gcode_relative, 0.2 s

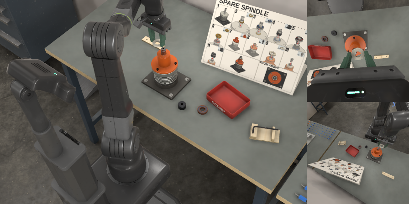R 452 143 245, -1 0 -100, 0 100 0, 40. Base. Camera -405 -671 1349, 43 45 -78, 64 -77 -9

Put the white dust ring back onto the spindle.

G91 G1 X9.0 Y-11.5 Z-10.5 A-0.2 B-0.4 C0.0 S30.2
